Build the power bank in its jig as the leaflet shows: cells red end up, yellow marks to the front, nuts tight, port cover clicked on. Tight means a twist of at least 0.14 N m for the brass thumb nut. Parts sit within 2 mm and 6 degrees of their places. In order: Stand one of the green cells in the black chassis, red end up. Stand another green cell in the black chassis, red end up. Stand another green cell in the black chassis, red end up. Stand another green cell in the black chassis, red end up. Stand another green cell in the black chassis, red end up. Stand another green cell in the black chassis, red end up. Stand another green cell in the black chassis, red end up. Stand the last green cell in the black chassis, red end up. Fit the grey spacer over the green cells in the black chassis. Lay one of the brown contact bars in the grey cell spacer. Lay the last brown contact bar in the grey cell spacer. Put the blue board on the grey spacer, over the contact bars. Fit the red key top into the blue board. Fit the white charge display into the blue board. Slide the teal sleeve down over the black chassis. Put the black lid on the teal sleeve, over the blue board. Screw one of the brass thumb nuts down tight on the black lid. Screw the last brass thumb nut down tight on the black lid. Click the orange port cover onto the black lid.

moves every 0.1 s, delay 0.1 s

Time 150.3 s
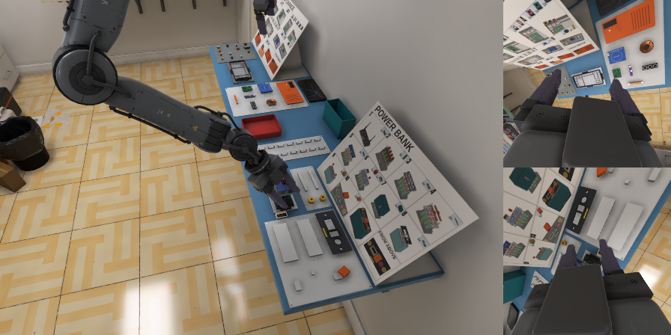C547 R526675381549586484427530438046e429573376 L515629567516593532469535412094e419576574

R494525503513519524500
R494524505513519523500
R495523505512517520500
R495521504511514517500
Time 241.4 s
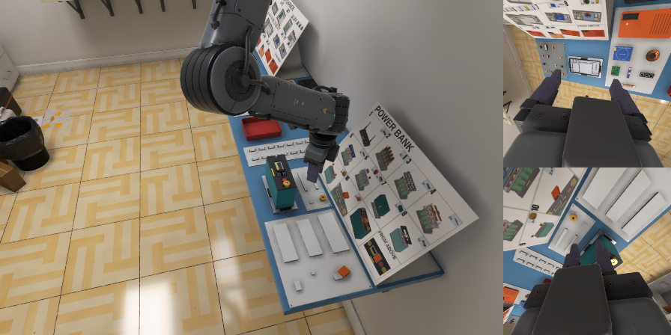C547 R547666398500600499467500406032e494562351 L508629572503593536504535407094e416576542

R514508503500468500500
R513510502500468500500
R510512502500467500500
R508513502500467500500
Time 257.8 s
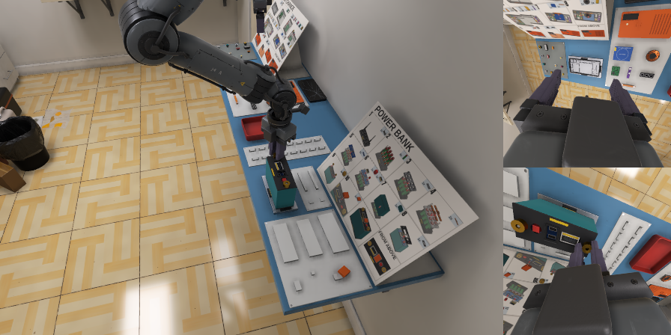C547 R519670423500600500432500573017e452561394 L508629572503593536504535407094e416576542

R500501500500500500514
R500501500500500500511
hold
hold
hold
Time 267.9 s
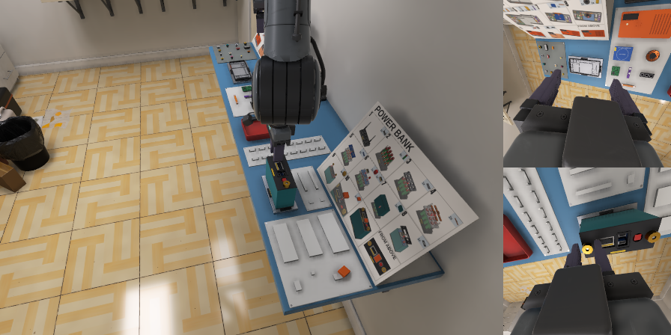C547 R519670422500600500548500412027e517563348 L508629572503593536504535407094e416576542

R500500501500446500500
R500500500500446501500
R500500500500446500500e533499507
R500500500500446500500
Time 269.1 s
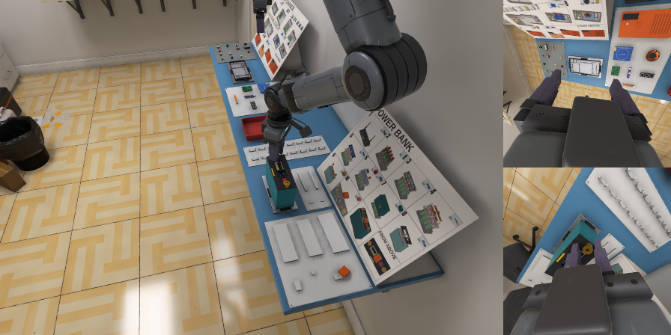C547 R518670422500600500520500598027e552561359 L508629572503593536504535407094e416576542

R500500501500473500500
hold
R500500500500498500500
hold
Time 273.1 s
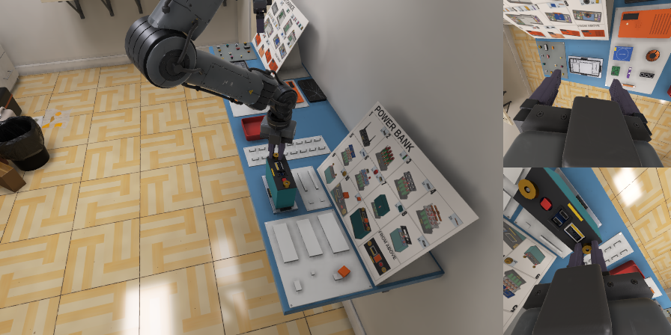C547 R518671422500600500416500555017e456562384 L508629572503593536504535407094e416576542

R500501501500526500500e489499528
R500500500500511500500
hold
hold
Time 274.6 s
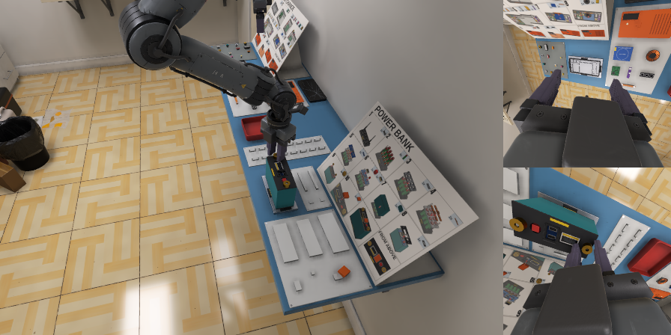C547 R518671422500600500418500557027e455562388 L508629572503593536504535407094e416576542

R501500500500454500500
R501500500500448500500e536504451
R499500501500446500500
R499500500500445501500e544502459
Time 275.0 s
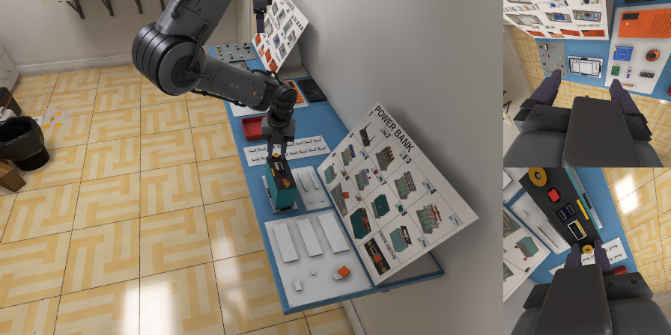C547 R519671422501600499400500491027e470563367 L508629572503593535504535407094e416576542

R500500500501446501500
R501500500501446500500e548501470
R499500501500446500500
R500500501500446501500e551500481
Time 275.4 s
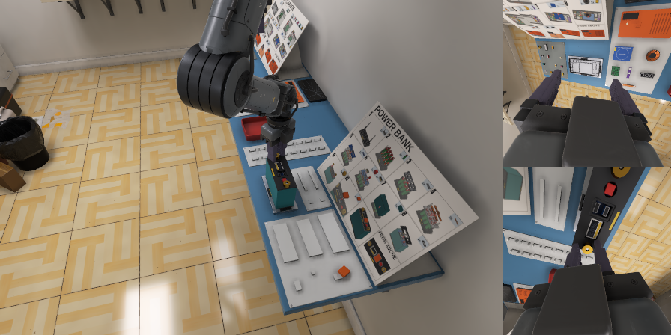C547 R518671422500600500449500414027e492564353 L508629572503593536504535407094e416576542

R500500501500447501500
R500500500500447500500
R499500500501446501500
R500500501501446501500
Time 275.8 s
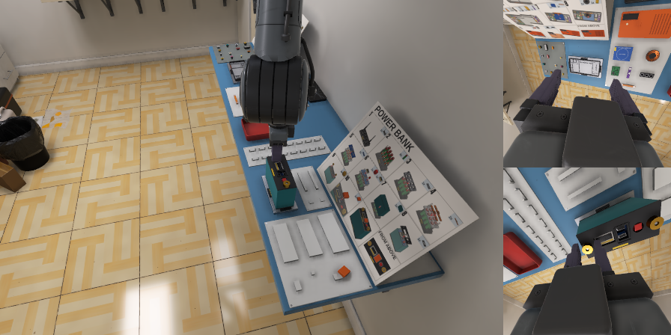C547 R518671422500600500519500402027e513563349 L507629572503593536504535407094e416576542

R500500501500446500500
R500500500500447500500
R500500500500447500500e536498505
R500500500500446500500
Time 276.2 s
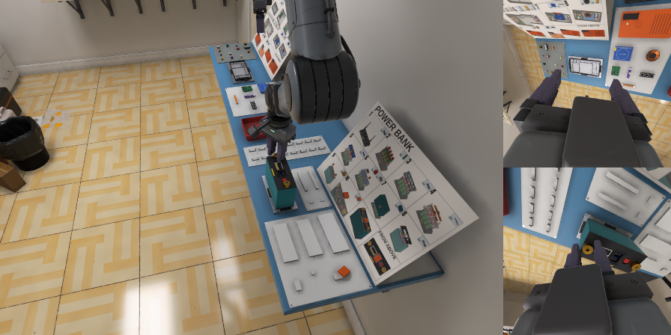C547 R519671422500600500590500457027e529563350 L508629572503593536504535407094e416576542

R500500500500446500500
R499500500500446501500
R500500500500446501500
R500500500500446500500
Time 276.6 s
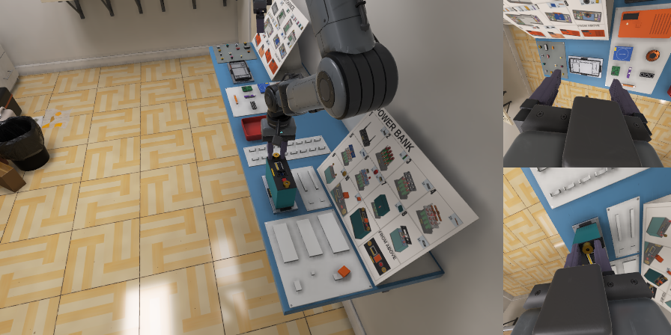C547 R519671422500600500593500537027e541562353 L508629572503593536504535407094e416576542

R500500500500446500500
R500500500500446500500
R500500500500446500500
R500500500500451500500
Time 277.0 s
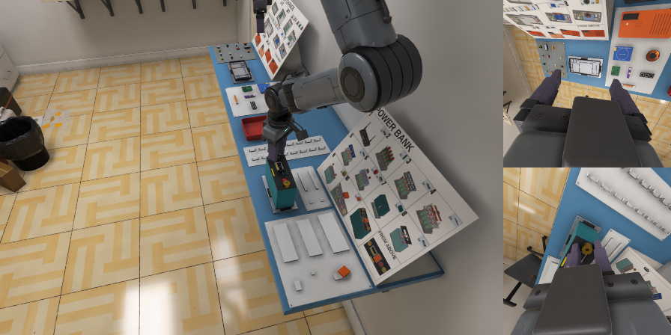C547 R518671422500600500536500593027e550561358 L508629572503593536504535407094e416576542

R500500500500460500500e518499511
R500500500500473500500
R500500500500488500500
hold
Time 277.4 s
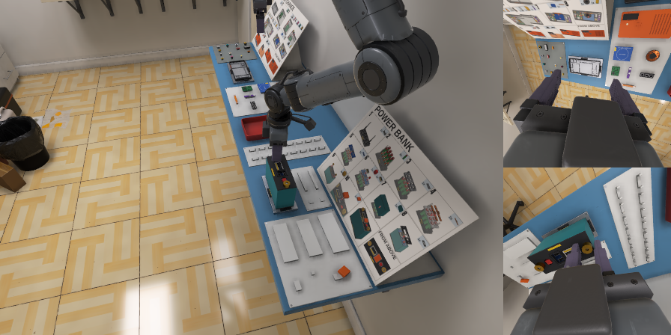C547 R519671422500600500503500600027e555561361 L508629572503593536504535407094e416576542

hold
R500500501500501500483
hold
R500500500
hold
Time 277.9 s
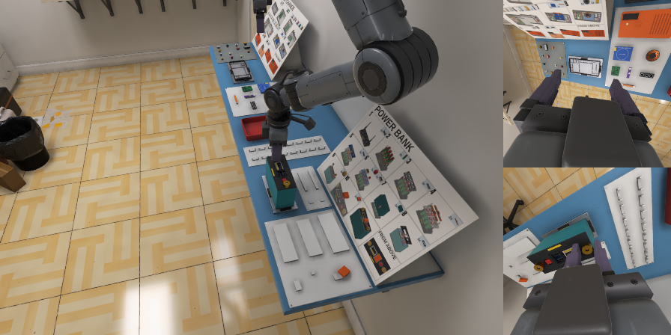C547 R518671422500600500504500600027e555561361 L508629572503593536504535407094e416576542

hold
hold
R500500500500507500500
R500500500500520500500
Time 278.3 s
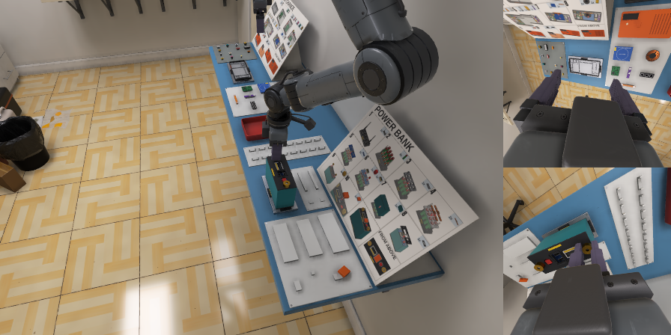C547 R518671422500600500505500600017e555561361 L508629572503593536504535407094e416576542

R500500500500535500500
R500500500500547500500
R500500500500552500500
R500500500500553500500
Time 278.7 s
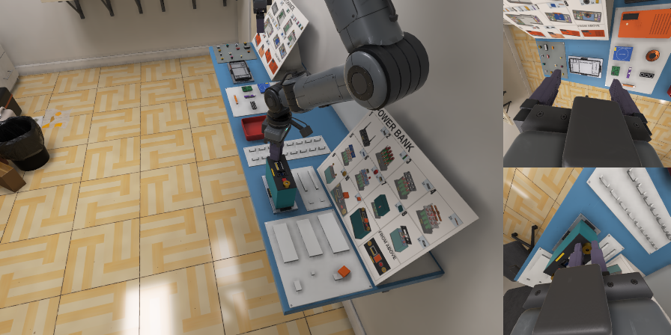C547 R518671422500600500567500574017e547562356 L508629572503593535504535407094e416576542

R500500500500554500500
R500500500500554500500
R500500500500554500500
R500500500500554500500e477501493
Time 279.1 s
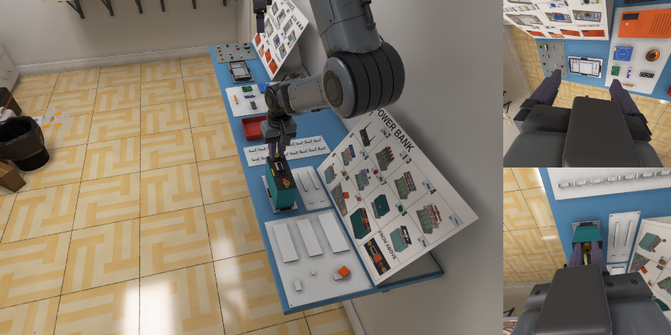C547 R519671422500600500599500511017e537562352 L508629572503593535504535407094e416576542

R500500500500554500500
R500500500500554500500
R500500500500554500500
R500500500500554500500
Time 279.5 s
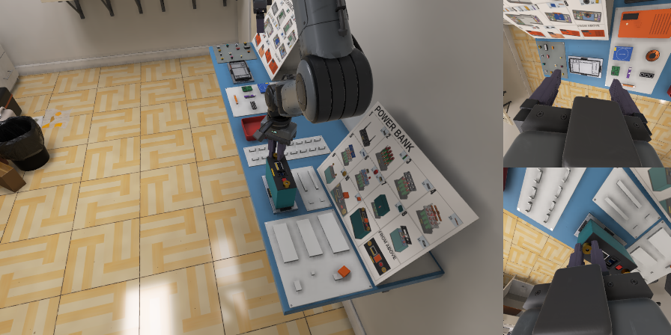C547 R519671422500600500568500426017e524563349 L508629572503593535504535407094e416576542

R500500500500555500500e465502498
R500500500500554500500
R500500500500554500500
R500500501500554500500
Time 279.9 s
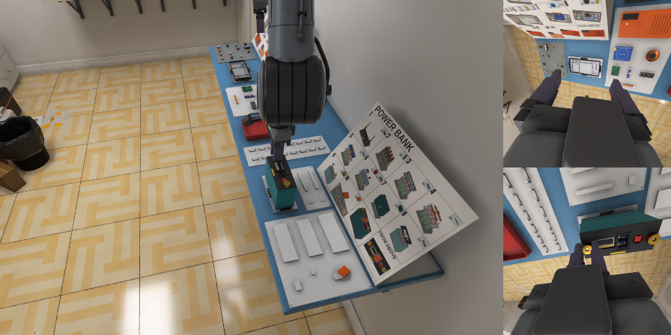C547 R519671422500600500501500400017e507564349 L508629572503593535504535407094e416576542

R500500501500554500500e453501512
R500500501500554500500
R500500501500553500500e451500522
R500500501500553500500
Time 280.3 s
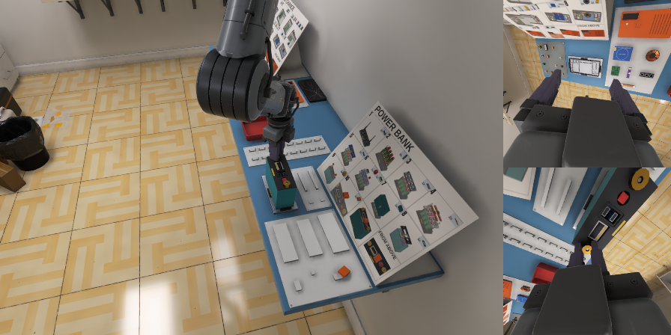C547 R519671422500600500420500440017e485564356 L507629572503593535504535407094e416576542

R500501501500554500500e452499533
R500501501500554500500e456499537
R500501501500554500500
R500501501500554500500e461497548
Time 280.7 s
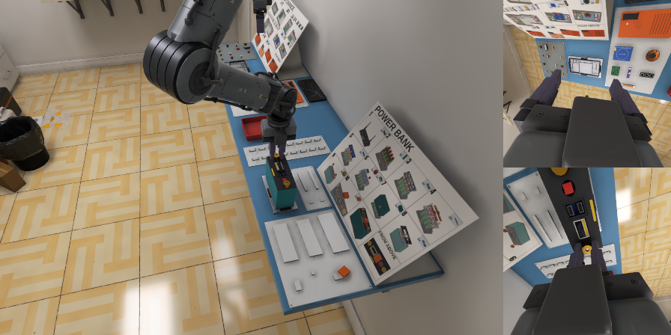C547 R518671422500600500400500509017e464563373 L508629572503593536504535407094e416576542

R500501500500549500500
R500501500500540500500e478497540
R500501500500526500500
R500501500500511500500
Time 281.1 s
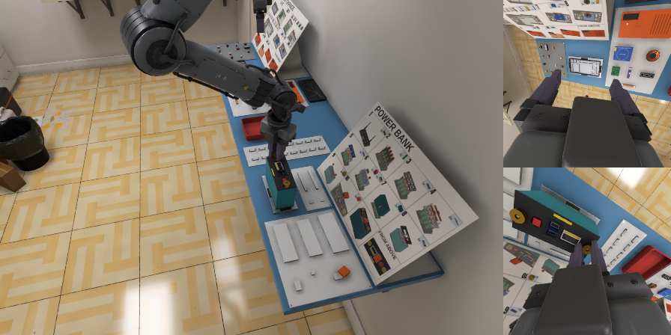C547 R518671422500600500431500572017e454562390 L508629572503593536504535407094e416576542

hold
hold
R500500499500500500500
hold
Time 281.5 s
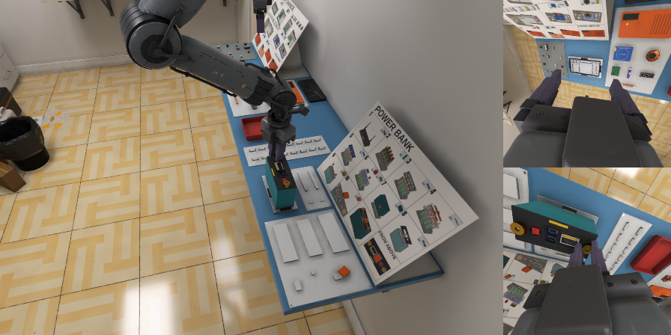C547 R518671422500600500433500574017e453561391 L508629572503593536504535407094e416576542

hold
hold
R500500500500498500515
R500500500500498500510
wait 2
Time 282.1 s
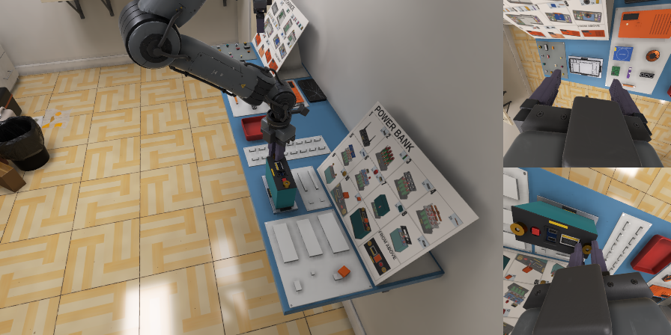C547 R518671422500600500433500574017e453561391 L508629572503593536504535407094e416576542

hold
R501500501500499500500
R501500502500494500500
R501500502500481500500
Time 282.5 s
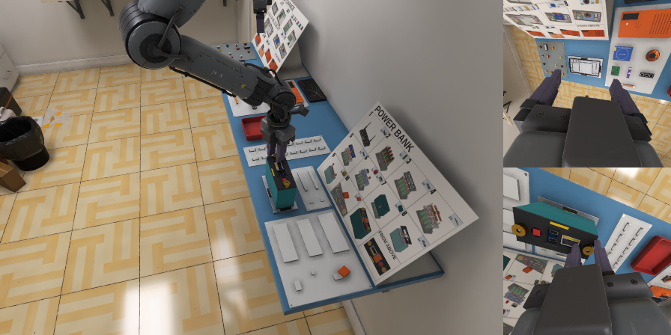C547 R518671422500600500432500573027e454561390 L508629572503593536504535407094e416576542

R501500501501467500500e517503466
R501500501501455500500
R501500500500448500500e535504452
R500500500500446500500
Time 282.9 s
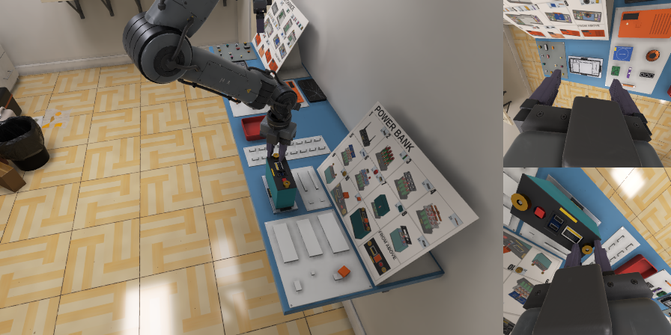C547 R518671422500600500403500526027e465563372 L508629572503593535504535407094e416576542

R500500500500446500500e543502459
R500500501501446501500e547502464
R500500500501446501500
R500500500500447500500
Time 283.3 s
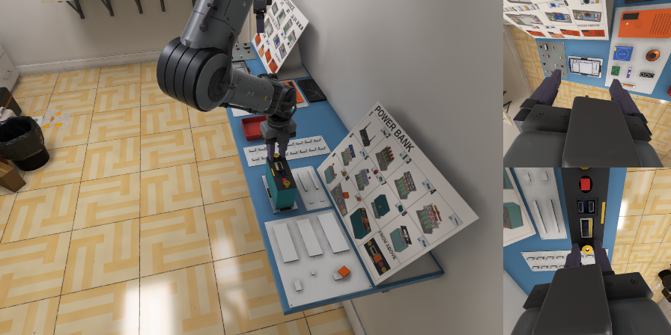C547 R519671422500600500416500446027e486564356 L508629572503593536504535407094e416576542

R499500501500447500500e550500481
R500500501500446501500
R500500500500446501500
R499500501501447500500
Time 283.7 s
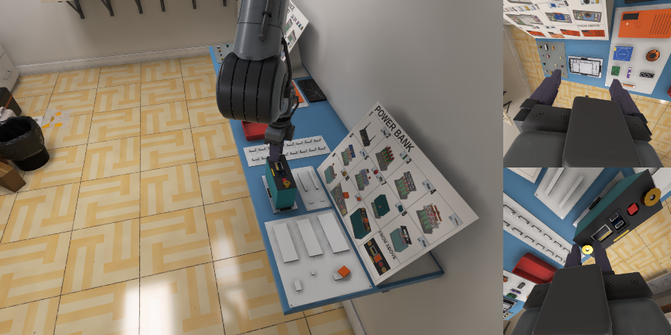C547 R519671422500600499494499400027e507564350 L508629572503593536504535407094e416576542

R500500501501447500500
R500500500500446501500e541499501
R500500500500446501500
R500500500500446500500
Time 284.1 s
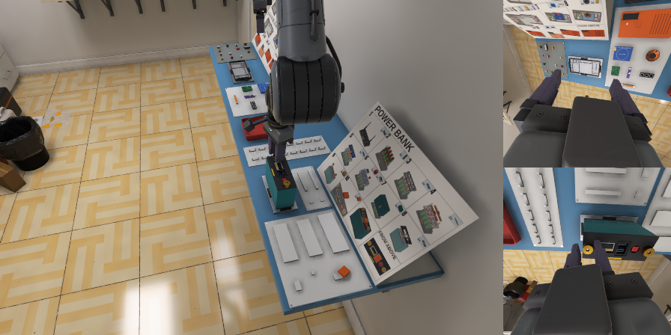C547 R519671422500600500570500428027e526563349 L508629572503593536504535407094e416576542

R499500500500446500500
R500500500500446500500
R500500500500446500500
R500500500500446500500
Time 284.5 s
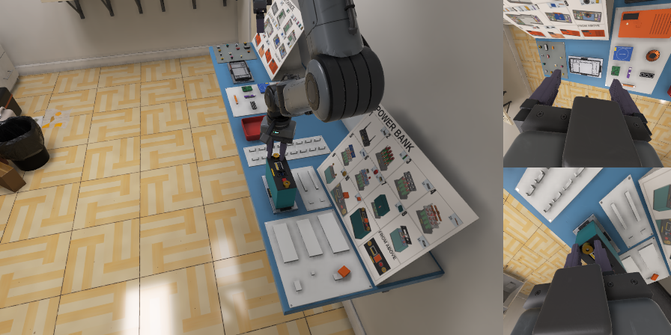C547 R518671422500600500600500503027e538562352 L508629572503593536504535407094e416576542

R500500500500447500500
R500500500500447500500
R500500500500446500500e524498512
R500500500500445500500
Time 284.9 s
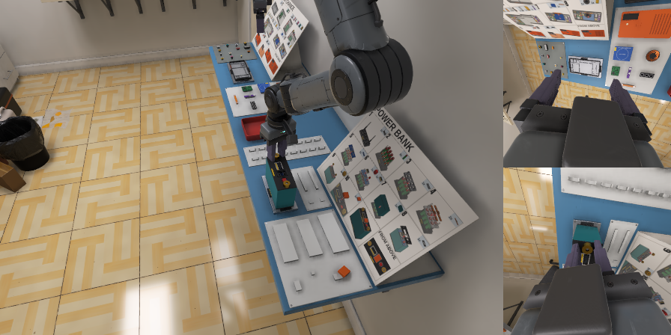C547 R518671422500600500573500568027e548561357 L508629572503593536504535407094e416576542

R500500500500449500500
R499500500500458501500
R500500500500470500500
R500500500500486500500
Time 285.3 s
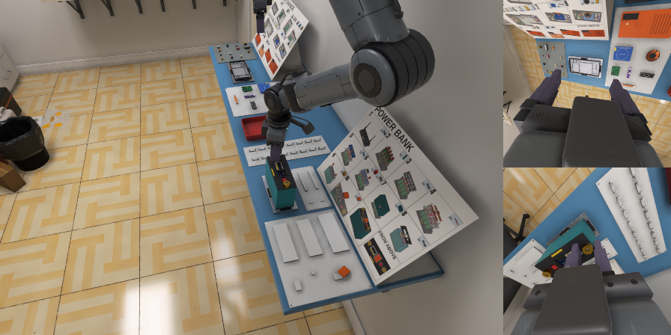C547 R519671422500600500511500599027e555561361 L508629572503593536504535407094e416576542

hold
R500500500500500500500
R500500500500500500483
hold
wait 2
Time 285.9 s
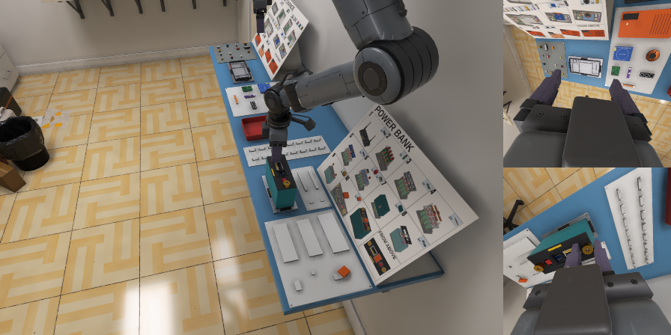C547 R518671422500600500503500600025e555561361 L508629572503593536504535407094e416576542

hold
hold
hold
hold
R500500500500505500500
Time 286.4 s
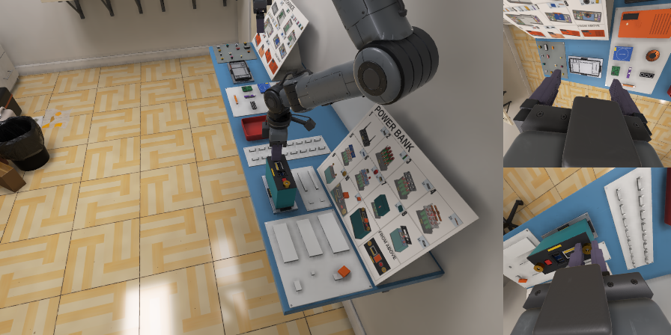C547 R518671422500600500505500600018e555561361 L508629572503593536504535407094e416576542

R500500500500517500500
R500500500500530500500
R500500500500541500500
R500500500500548500500
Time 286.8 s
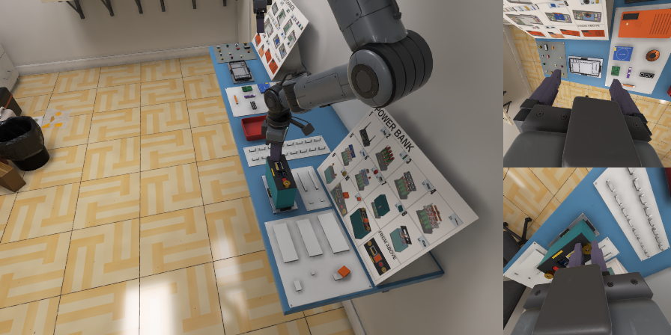C547 R518671422500600500544500590018e550561358 L508629572503593536504535407094e416576542

R500500500500550500500
R500500500500551500500
R500500500500551501500e482502492
R500500500500551501500
